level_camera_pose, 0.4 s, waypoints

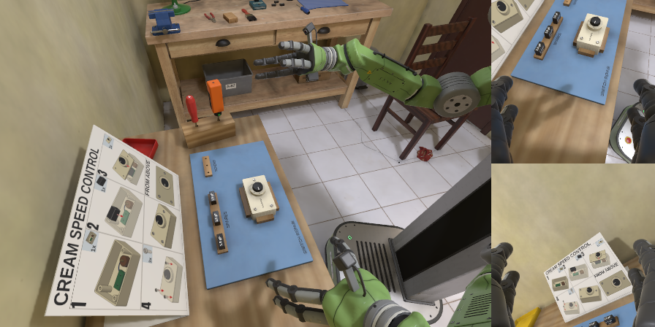R 57 297 577, -93 -13 -35, -35 62 70, 126, tips 18 -74 147, 18 74 147, -18 74 147, -18 -74 147. L 109 466 133, -36 70 61, 86 0 51, 126, tips 18 74 147, 18 -74 147, -18 -74 147, -18 74 147. Base. Camera 655, -1 77 64, 100 2 0
R514574394407487465465562570126t500500500i500500500m500500500r500500500 L527616283464570561586500551126t500500500i500500500m500500500r500500500 B500500500

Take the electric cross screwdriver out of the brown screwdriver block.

R513575396407487466466563570126 L526617285464571561586500551126 B525466517
